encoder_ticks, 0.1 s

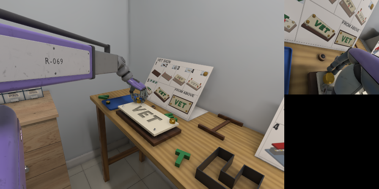R joints -41 81 202 -37 -79 90, 652 375 66, -1 0 -100, 74 -68 -1, 31, tips 15 24 122, 23 70 123, 6 70 123, -8 31 78, -18 32 70. Torso joints 701. Base. Camera 186 -230 391, 59 73 -36, 78 -62 2
1587,2964,202,1625,1154,3071,31,15,24,122,23,70,123,6,70,123,-8,31,78,-18,32,70,701,0,0,2048

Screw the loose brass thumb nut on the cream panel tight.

1614,2956,154,1669,1364,2783,31,15,24,122,23,70,123,6,71,123,-8,31,78,-18,32,71,701,0,0,2048
